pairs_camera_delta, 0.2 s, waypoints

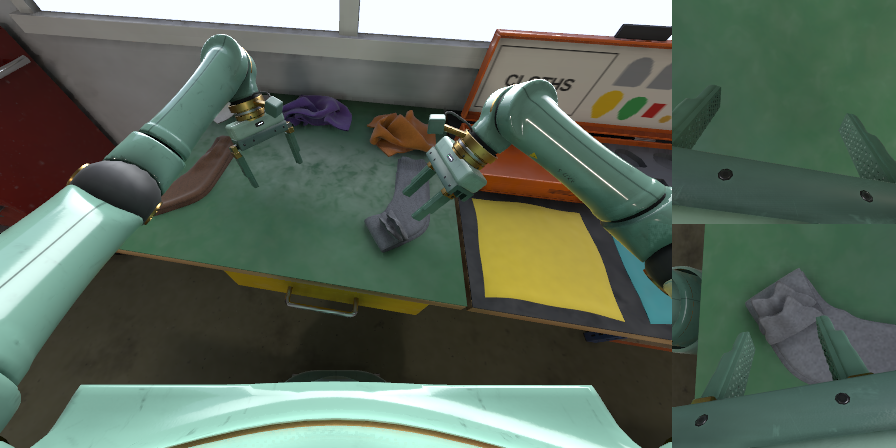R 158 -44 489, -53 58 62, -9 -76 64, 57. L -137 -125 561, 26 77 59, -77 53 -35, 109. Base. Head 0 57. Camera 1281, 0 -54 -84

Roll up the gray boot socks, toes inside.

R: position x=-7 y=-1 z=-6 rotation rx=-1.0 ry=+9.1 rz=+1.7 | L: position x=+0 y=+0 z=+0 | base forward=+0 left=+0 turn_left=+0.0 | head pan=+0.2 tilt=-0.1
